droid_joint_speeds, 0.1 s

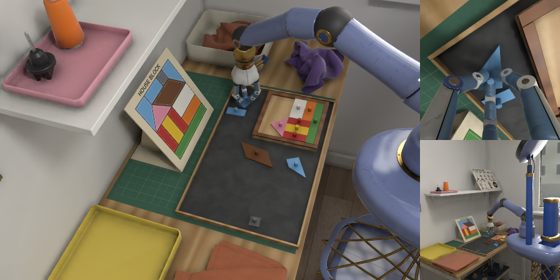R joints 9 65 -2 61 2 54 -142, 655 -103 28, 0 0 -100, -65 76 0, 7, tips 0 -10 146, 10 6 146, -10 6 146. Torso joints 529. Base. Camera 134 822 1092, 38 -51 -77, -85 -52 -8

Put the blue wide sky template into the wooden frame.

[0.00, -0.08, 0.01, 0.03, -0.01, 0.06, 0.00, 1.00, 0.000, 0.000, 0.000, 0.000, 0.000, 0.000, 0.000, 0.000, 0.000, 0.000, 0.000, 0.000, 0.00]
